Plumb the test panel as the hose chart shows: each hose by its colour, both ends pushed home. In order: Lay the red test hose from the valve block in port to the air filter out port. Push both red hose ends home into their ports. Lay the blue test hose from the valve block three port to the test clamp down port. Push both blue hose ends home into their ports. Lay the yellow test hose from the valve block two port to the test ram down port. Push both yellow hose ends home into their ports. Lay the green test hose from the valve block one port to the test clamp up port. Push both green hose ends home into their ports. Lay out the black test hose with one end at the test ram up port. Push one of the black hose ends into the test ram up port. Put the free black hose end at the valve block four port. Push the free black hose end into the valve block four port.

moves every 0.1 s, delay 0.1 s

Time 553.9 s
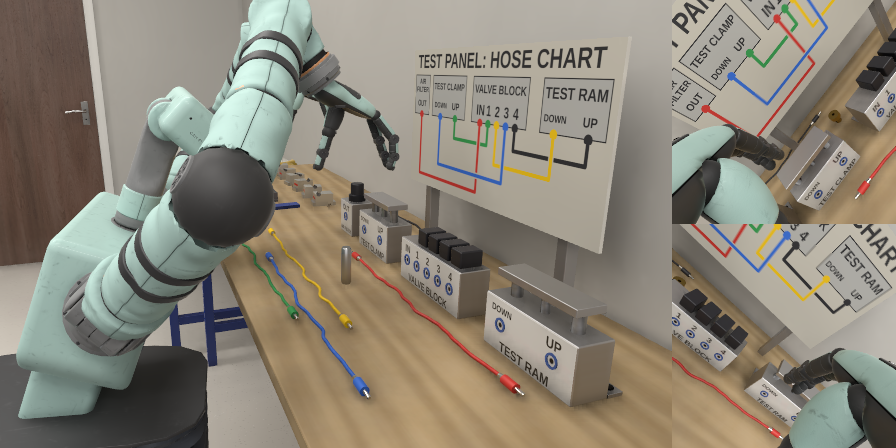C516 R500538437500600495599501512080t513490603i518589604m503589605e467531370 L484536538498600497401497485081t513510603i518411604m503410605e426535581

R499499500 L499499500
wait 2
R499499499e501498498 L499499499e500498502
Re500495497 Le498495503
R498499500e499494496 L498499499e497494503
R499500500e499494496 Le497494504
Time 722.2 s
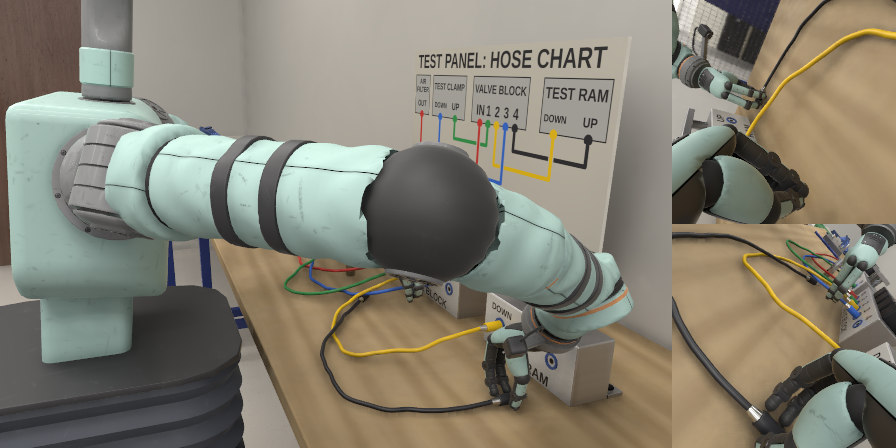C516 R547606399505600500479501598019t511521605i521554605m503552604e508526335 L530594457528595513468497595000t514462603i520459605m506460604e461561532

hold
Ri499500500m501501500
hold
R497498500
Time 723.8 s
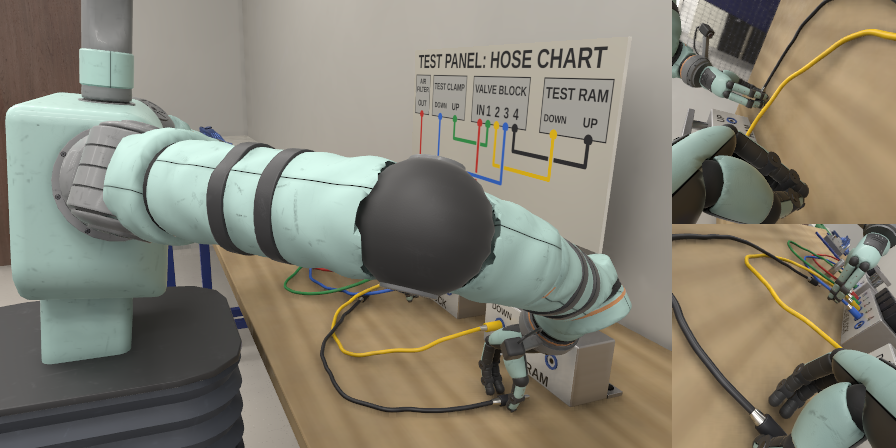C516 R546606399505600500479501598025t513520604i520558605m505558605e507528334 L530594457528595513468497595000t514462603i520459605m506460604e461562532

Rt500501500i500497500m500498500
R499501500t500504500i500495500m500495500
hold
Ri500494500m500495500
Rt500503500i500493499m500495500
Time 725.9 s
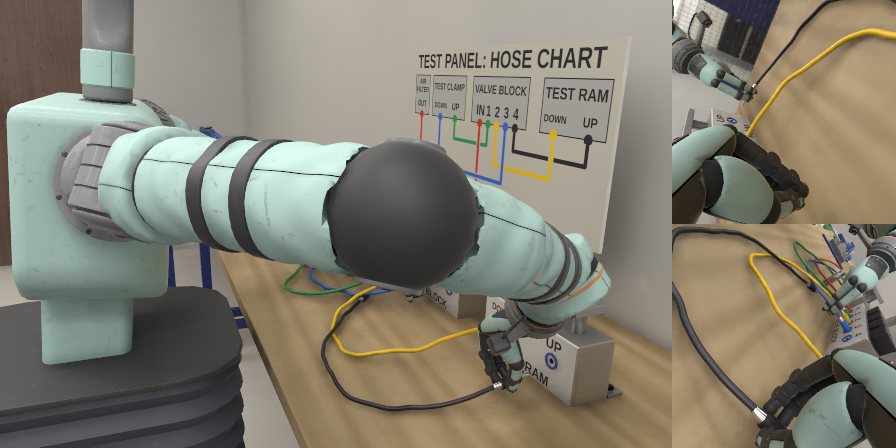C516 R546600399525597507476500597009t513526604i520547605m505547605e501524327 L530594457528595513468497595000t514462603i520459605m506460604e461562532

R497493501
R498497501501499498500
hold
hold
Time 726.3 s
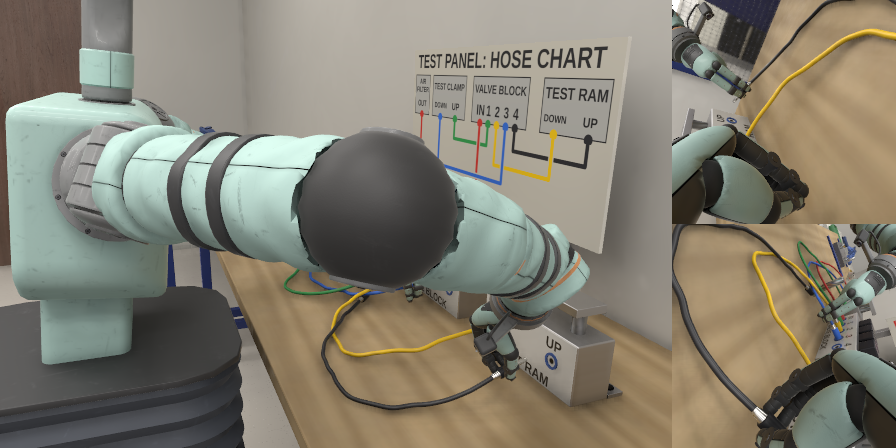C516 R546597400535593511473499596009t513526604i520547605m505547605e498523324 L530594457528595513468497595000t514462603i520459605m506460604e461562532

R506501503
R513504505500500501500
R516503506498500506500
R517500506496500511500
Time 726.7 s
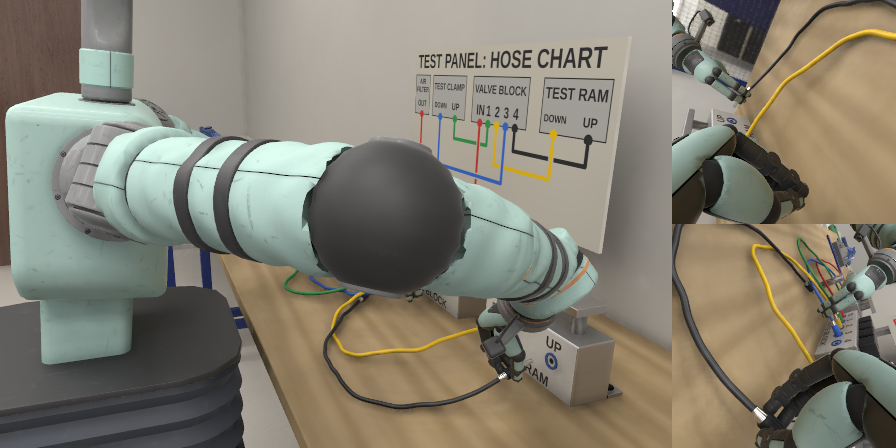C516 R549598401535593511473498596009t513526604i520547605m505547605e500525326 L530594457528595513468497595000t514462603i520459605m506460604e461562532

R514496505495500513500t501516495i498494498
R509494504495500513500
R505496503496500510500 L498498500
R502498503497500506500
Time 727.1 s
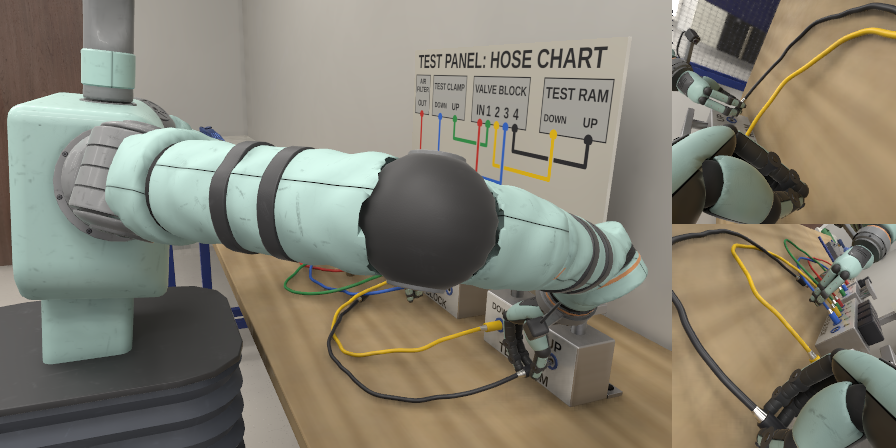C516 R555598403516599505473499596009t513526604i520548605m505547605e508527336 L530594457528595513468497595000t514462603i520459605m506460604e461562532

R501497502498500504500e505506509
R502495500498500503500
R502496500498501503500
R501498502499501503500e505509507
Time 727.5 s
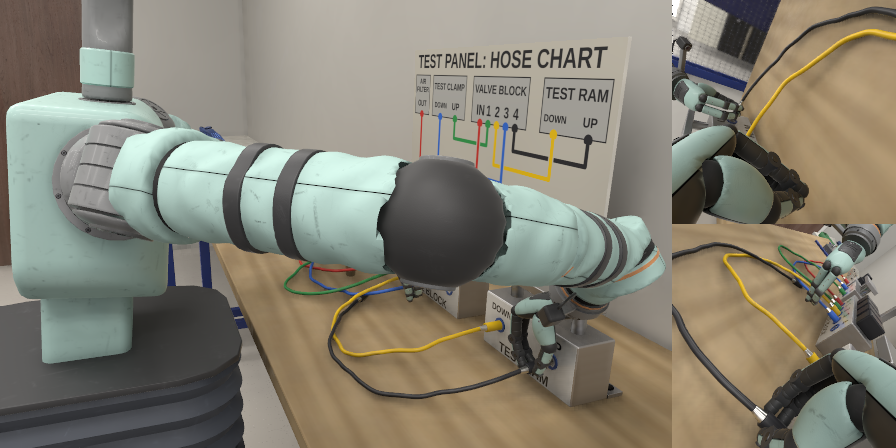C516 R556597403508600502473500596009t513527604i519548605m505548605e510529340 L530594457528595513468497595000t514462603i520459605m506460604e461561532

Re503508504
hold
R499498500500500500500
hold
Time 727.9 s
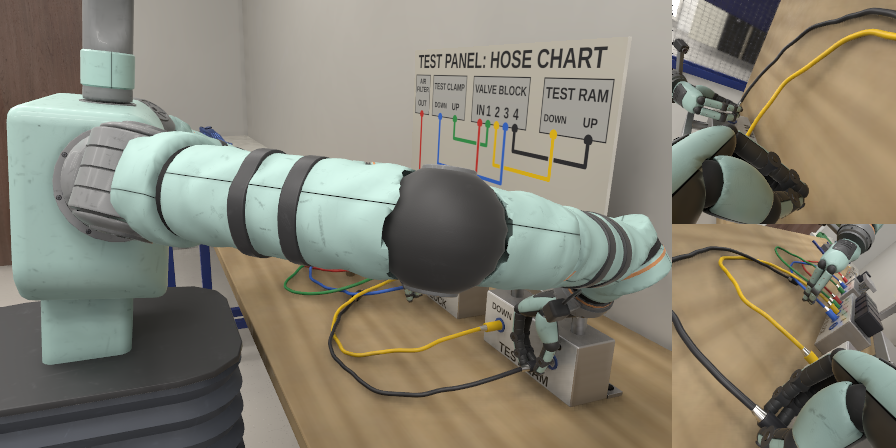C516 R556597403505600501474500596009t513527604i519548605m505548605e511531341 L530594457528595513468497595000t514462603i520459605m506460604e461562532

hold
R500499502499500502500
R501499502498500503500
R502497502e504507507
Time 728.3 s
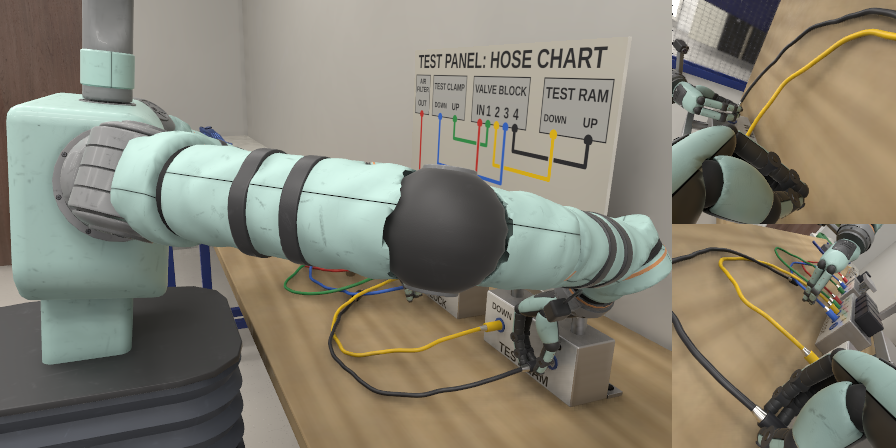C516 R556597403503600500473501596009t513527604i519548605m505548605e511531342 L530594457528595513468497595000t514462603i520459605m506460604e461562532

R502496501t499515495i499492497e502508504
R502496500500500500500e502506504
R503497500e502505504
R502500501e502507504
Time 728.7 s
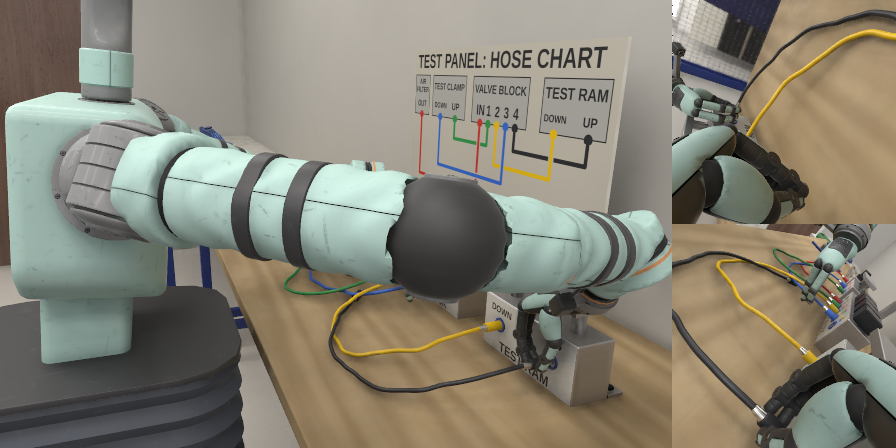C516 R557596403502600499473501596009t513527604i520548605m505548605e512533343 L530594457528595513468497595000t514462603i520459605m506460604e461561532

R501500502e501507503
Re502506503
R501498501
hold
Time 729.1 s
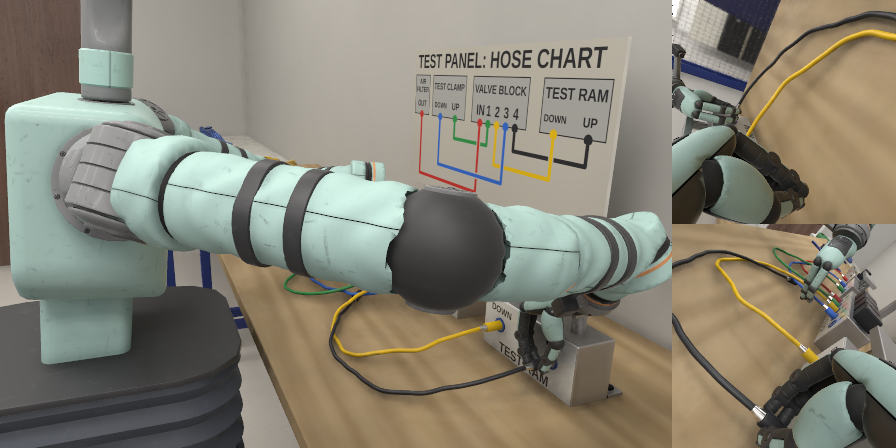C516 R557597403501600499473501596009t513527604i520548605m505548605e512535343 L530594457528595513468497595000t514462603i520459605m506460604e461562532

hold
hold
R500498501t499508498i499497499m500496499
R498499500501500498500t501500500i500499500m500499500
R494499499502500495500t500499500i500501500m500501500
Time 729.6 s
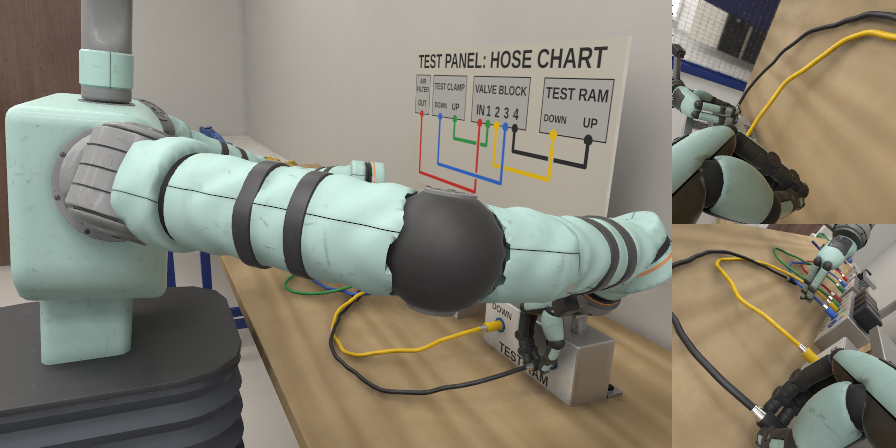C516 R557597404502600499473501596009t513527604i520548605m505548605e512535343 L530594457528595513468497595000t514462603i520459605m506460604e461562532

R491500497502500493500t500499500i500502500m500502500
R488500495503500493500t500498500i500503500m500502500
R488498496503500493500t500498500i500503500m500503500
R492499498t500497500i500503500m500503500
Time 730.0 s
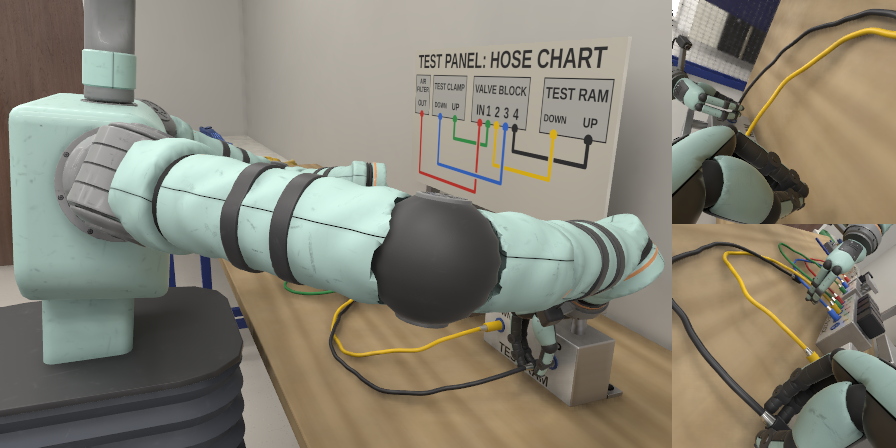C516 R555597403511599502473501596013t513525604i520550606m505551605e508535336 L530594457528595513468497595000t514462603i520459605m506460604e461562533

Rt500499500
R499499501500500500500i500504500m500503500
Rm500503500
Rt500503500i500496500m500496500
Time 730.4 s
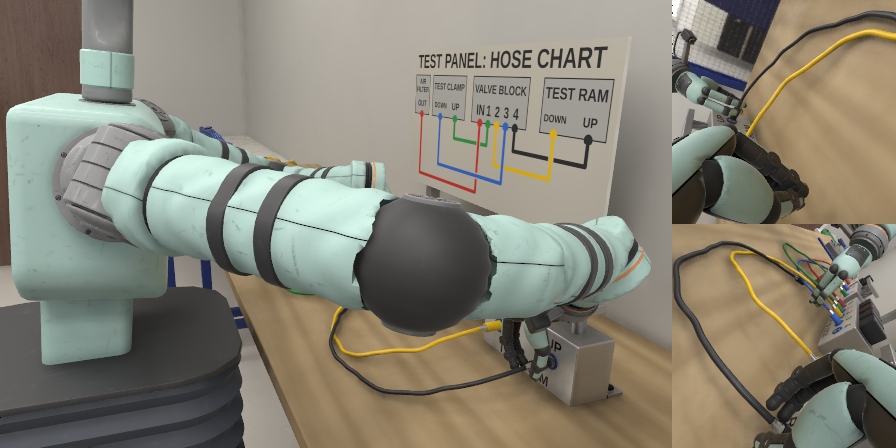C516 R554598402514599504473500596018t513523604i520554606m505554605e507534334 L530594457528595513468497595000t514462603i520459605m506460604e461562532

Rt500505500
Ri500494500m500494500
Rt500504500i500494499m500494499
Rt500504500i500494499m500499499
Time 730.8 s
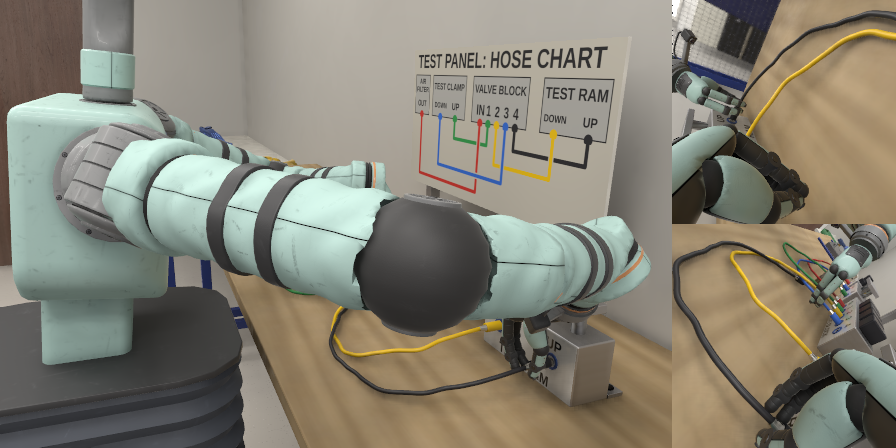C516 R554598402514599504473500596011t513526604i520550606m506551606e507534334 L530594457528595513468497595000t514462603i520459605m506460604e461562532

Rt500504500i500494500
Rt500499500m500501500
Ri500495500
Ri499493498
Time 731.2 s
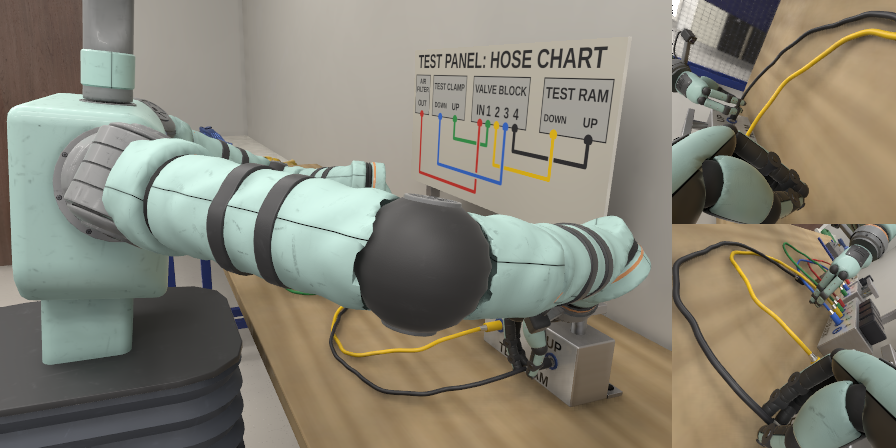C516 R554598402514599504473500596007t513528605i521545606m506550605e507534334 L530594457528595513468497595000t514462603i520459605m506460604e461562532

Rt500505499i499496499m500498499
R500498500t501515496i497493497m499494497
R501498501t502523491i496490495m499490495
R503498502t503525489i496487494m499489495
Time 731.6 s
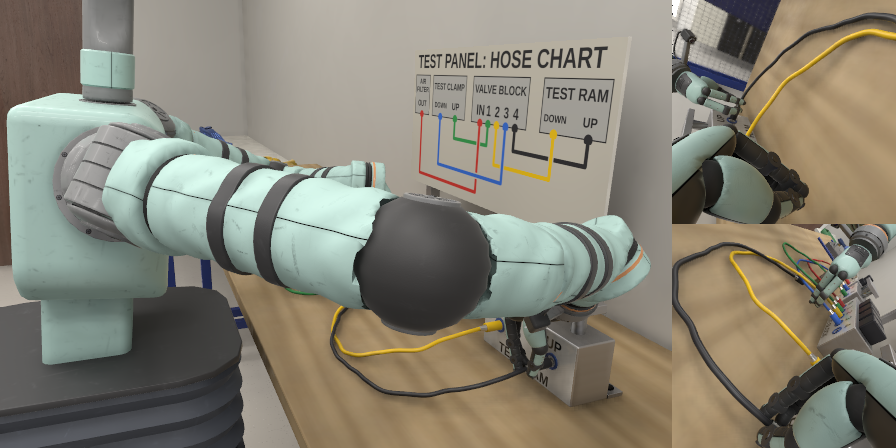C516 R554597402514599503473500596005t513528605i521543606m505549605e507534334 L530594457528595513468497595000t514462603i520459605m506460604e461562532

R506498503
R509499504
R512499505
R513498506
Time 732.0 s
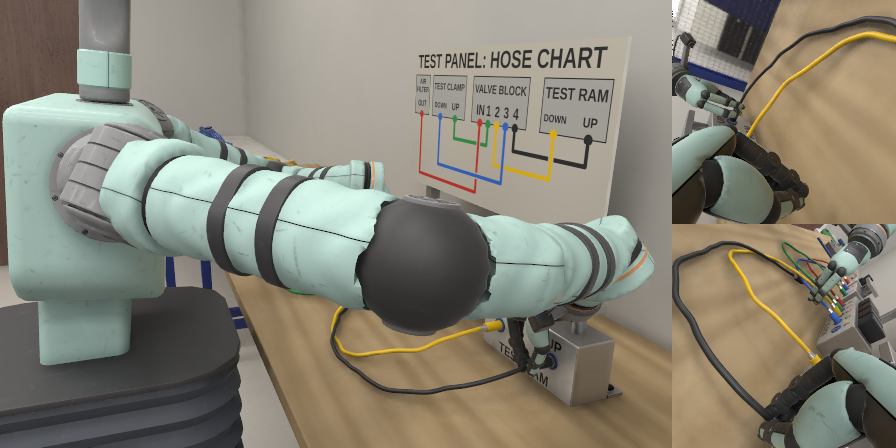C516 R555598402514599503473500596003t515532604i518545606m505549605e508535336 L529594457528595513468497595000t514462603i520459605m506460604e461562532

R512497506
R512496505
R511494504
R512493505
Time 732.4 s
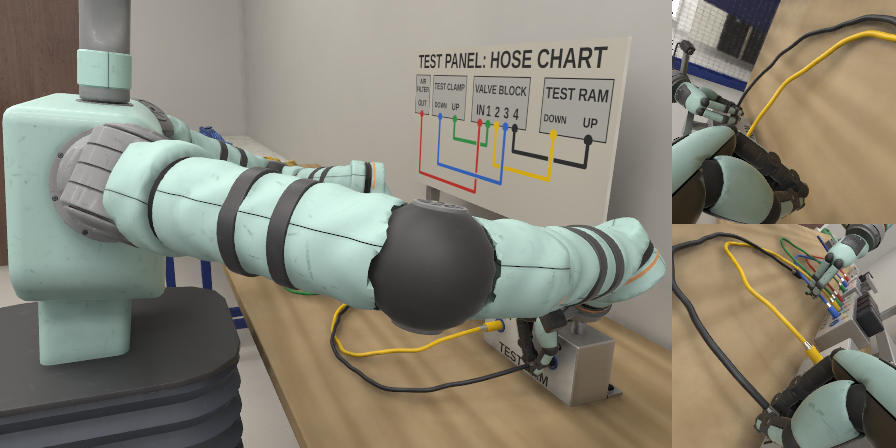C516 R558598403513599503473501596000t520534603i518545606m505548605e510537339 L530594457528595513468497595000t514462603i520459605m506460604e461562532

R512494505
R511494505
R506494504
R500494502
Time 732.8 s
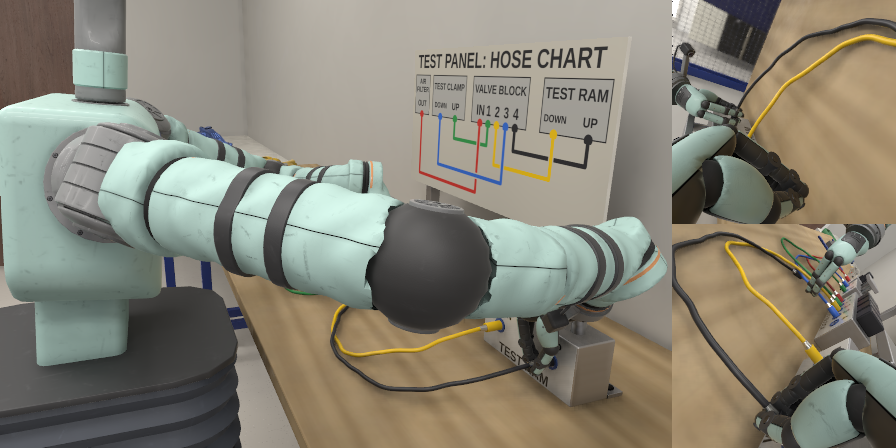C516 R558598403514599503472501596000t521534603i519545606m505548605e510537340 L529594456528595513468497595000t514462603i520459605m506460604e461562532

R497494501
R495494500
R495494500
hold
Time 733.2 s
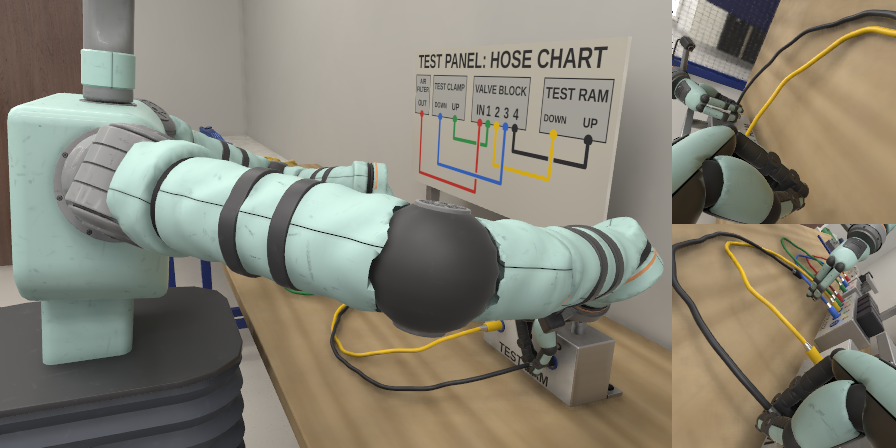C516 R558598403514599503473501596000t519534603i518544606m505548605e509536337 L531595457528595513468497595000t514462603i520459605m506460604e461562532

Rt497517493
Rt498519491i499486494m499489494
Rt498519491m499490494 Lt501484493i497509496
R496495500t497512495i501491496m500495496 Lt501492496i498503498m499502498
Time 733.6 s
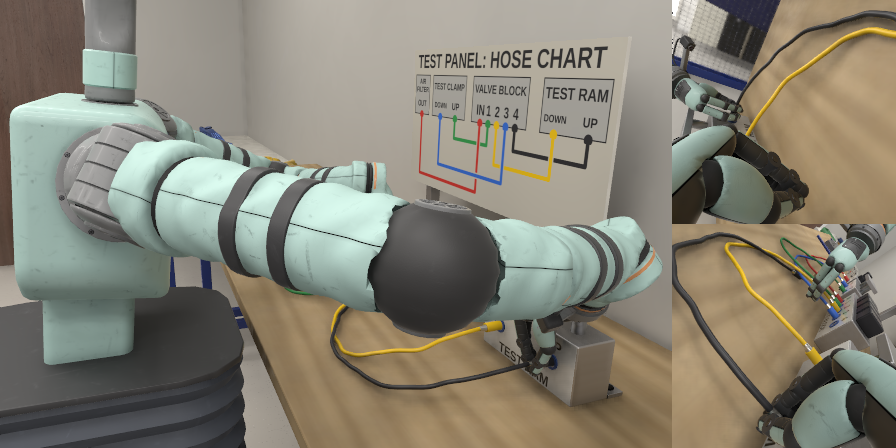C516 R557598403514599503473500596000t518534603i517543606m505548605e508536336 L530594457528595513468497595000t514462603i520459605m506460604e461562533

R496495500t497497500i504502499m501504499 Lt500506500i500492501m499491500
Rt497487501i504513500m501510500 Lt499517501i499487500m500485500
R496494500t496486501i502515500m501510500 Lt499517501i500486500m500485501
R497495500t497487501i501515500m501508501 Lt499513501i500489500m500488501
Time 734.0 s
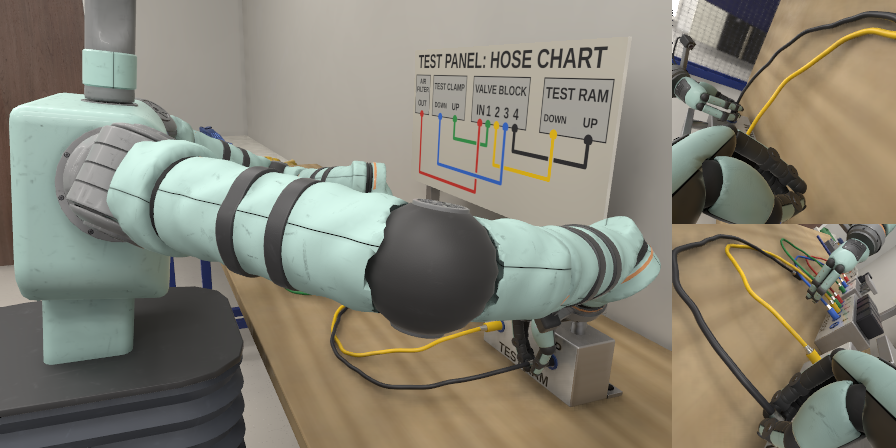C516 R556598403514599504473500596007t515530604i519547605m505552604e508535336 L530594457528595513468497595002t513467603i520453605m506453604e461562533

R497495500t498494501i501507500m500503501 Li500493500
R496486500t500499500i500502500
R492476498500502500500i500499500
R481472494500506500500 L499498501499497501500
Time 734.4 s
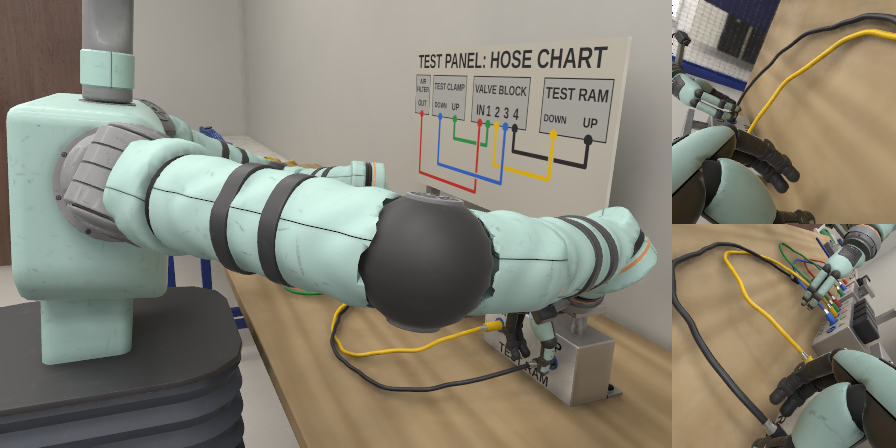C516 R555594403514599504474500596028t512519605i520560605m505559606e507534335 L530594457528595513468497595025t513480604i520442605m506441605e461562532

R472473491501511501500 L498495501498493502500
R473480492501513502500 L495483501497492502500
R479486493500513502500 L492473502497492503500
R485489495500515502500 L490479503497491503500
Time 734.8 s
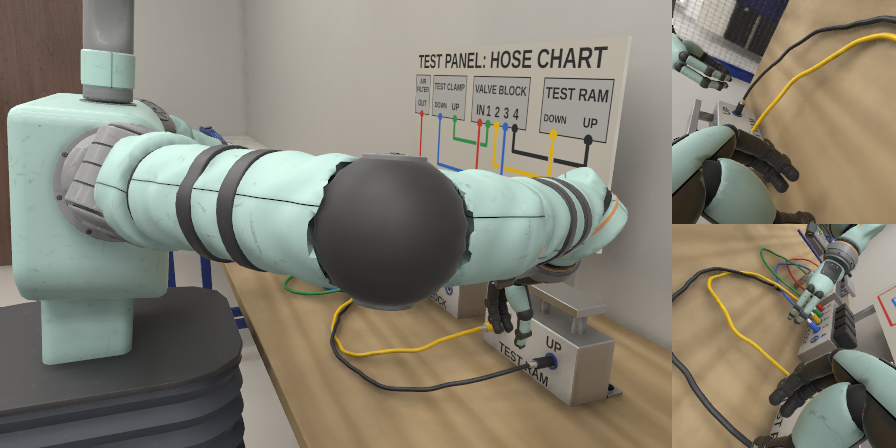C516 R546584399514599502488500599026t513520604i520559605m505559606e499525325 L529591457524596512461498592026t513480604i520441605m506441605e461560533

R489491496501517502500 L488490505497490503500
R489491496501517502500 L486496505497490504500
R489491496501517502500 L486496505497490504500
R489491496501517501500 L486496504497490504500
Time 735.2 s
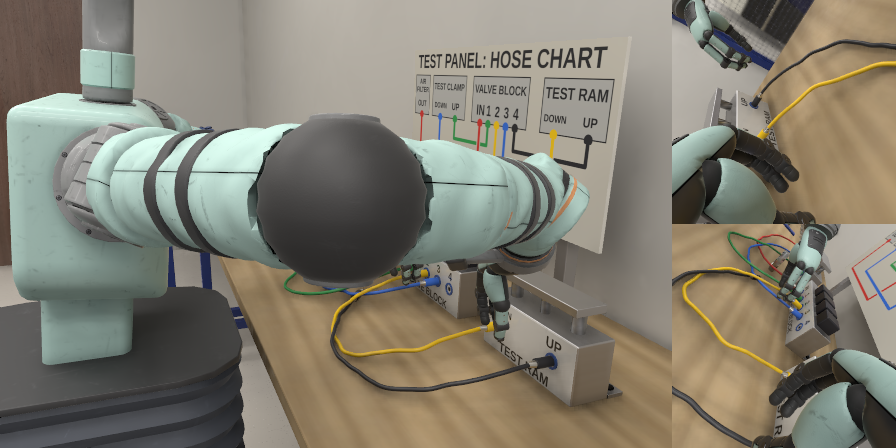C516 R540580397512599499513499599026t513520604i520559605m505559606e492519319 L525586460517598511447500585026t513480604i520441605m506441605e460557536

R488491496500517501500 L486496504497490504500
R488491496500517502500 L485496505497490504500
R489491497501517502500 L485496505497490504500
R489491496501517502500 L486496505497490504500
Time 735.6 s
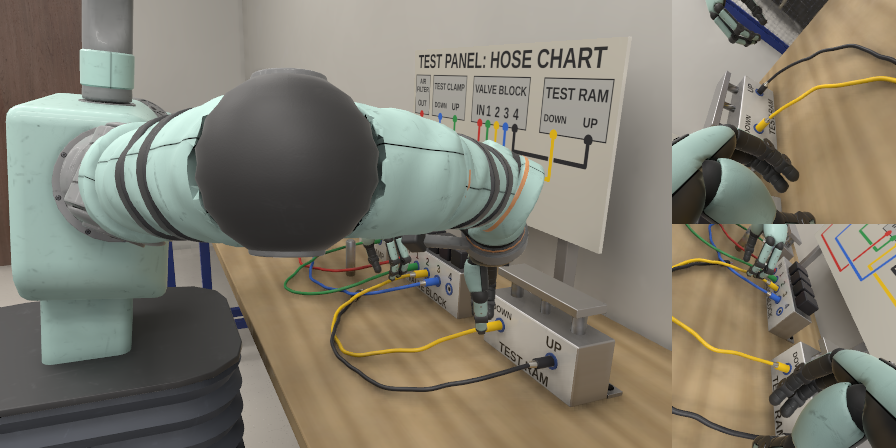C516 R536577395509600497539499592026t513520604i520559605m505559606e486514315 L518585462510599508435500576026t513480604i520441605m506441605e458556539

R489490496500517502500 L487497504497490504500
R489490496500518501500 L486497504497490503500
R489491496500518501500 L486496505497490503500
R490492497500517502500 L489497505497491504500
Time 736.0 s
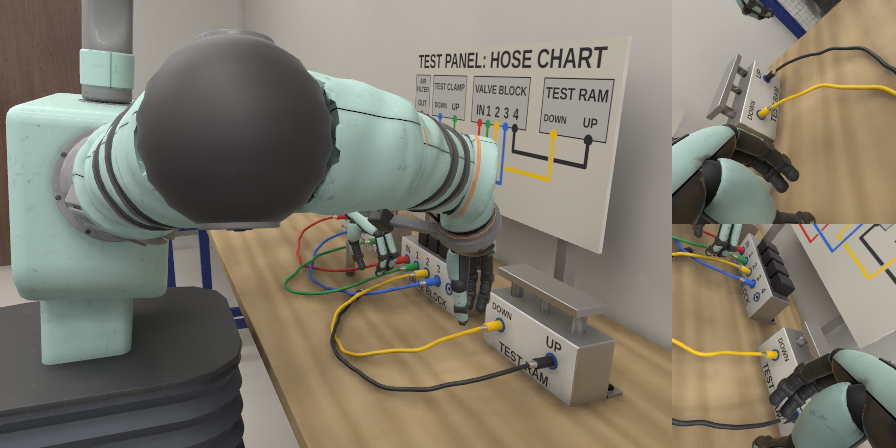C516 R531573393506600496563499578026t513520604i520559605m505559606e480510313 L512585464504600505423500564026t513480604i520441605m506441605e456555542

R493494498501515502500 L492498504497491504500
R496496499501513501500 L495498502498493503500
R498498500500509501500 L497498501499495502500
R499498500500505500500 L498498500499497501500
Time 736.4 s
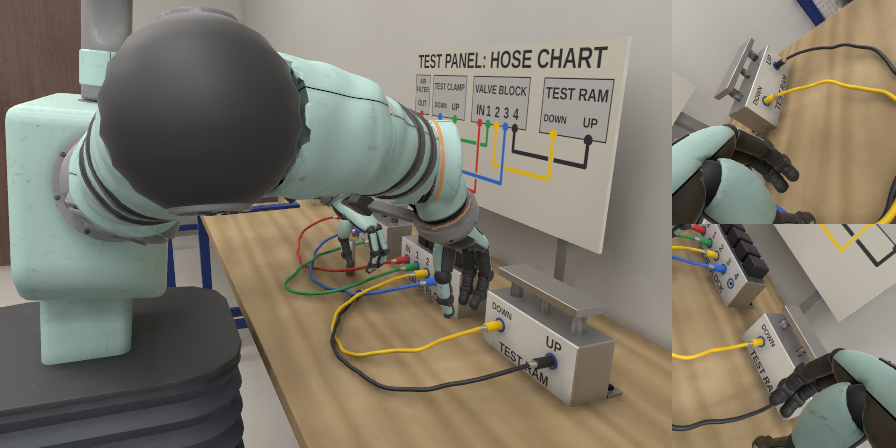C516 R528571392503600496579500561026t513520604i520559605m505559606e477509312 L509584466498600500416498554026t513480604i520441605m506441605e455554544

L499499500
hold
hold
hold
hold
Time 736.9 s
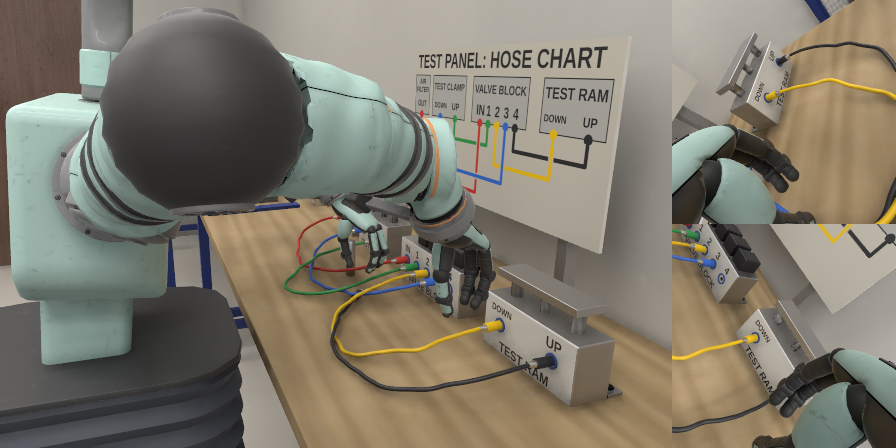C516 R528571392503600496582500557026t513520604i520559605m505559606e477509312 L509584466497600500414498552026t513480604i520441605m506441605e455554543

R498499501
hold
R498499500
R498499500500500501500
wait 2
